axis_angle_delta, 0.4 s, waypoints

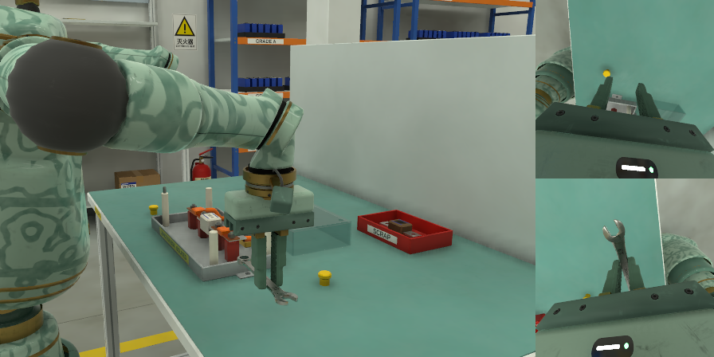R 330 -423 103, 0 1 -100, -100 8 0, 13. L 407 323 171, 0 0 -100, 100 0 0, 42. Base. Camera 25 -1007 392, 45 87 -22, 89 -46 0

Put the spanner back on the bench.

right position: 0.0 -0.6 -7.1; rotation: -0.36 -0.21 0.91 1.7; gripper: 0.0
left position: 0.1 0.0 0.0; rotation: 0.80 0.59 -0.13 0.1
base: 0.0 0.0 0.0
